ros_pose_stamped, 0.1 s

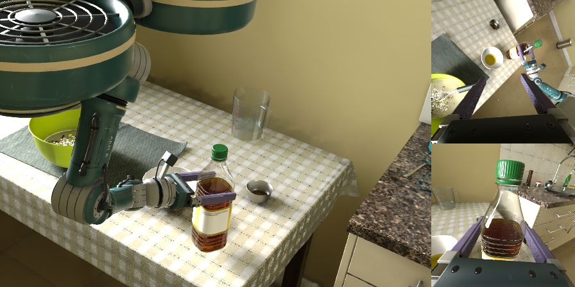R 300 -270 169, 88 -43 -17, -44 -90 0, 80. L 324 48 367, 0 -58 -82, -48 -72 50, 80. Camera -637 -774 924, 75 42 -52, 54 -84 10
right_pose: {position: {x: 0.2997, y: -0.2705, z: 0.1692}, orientation: {x: 0.746, y: -0.173, z: 0.626, w: 0.145}}
right_gripper: {position: 0.0800}
left_pose: {position: {x: 0.3241, y: 0.0481, z: 0.3669}, orientation: {x: 0.923, y: -0.238, z: 0.075, w: 0.292}}
left_gripper: {position: 0.0800}

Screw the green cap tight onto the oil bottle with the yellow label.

right_pose: {position: {x: 0.2933, y: -0.2677, z: 0.1942}, orientation: {x: 0.745, y: -0.173, z: 0.627, w: 0.146}}
left_pose: {position: {x: 0.3240, y: 0.0480, z: 0.3668}, orientation: {x: 0.923, y: -0.237, z: 0.074, w: 0.293}}
